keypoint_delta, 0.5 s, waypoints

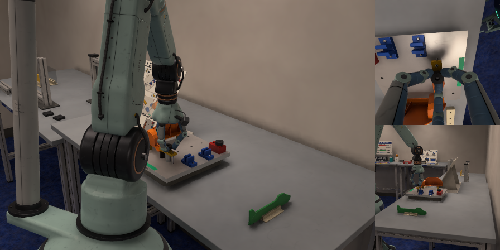R -57 512 1070, 0 100 2, -99 0 -12, 20, tips 0 -18 145, 16 7 145, -15 11 145. Base. Camera 612, 0 38 92, 100 -1 0

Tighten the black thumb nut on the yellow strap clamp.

R500499500475500474525499525t500515492i479496489m518483487 B500500500
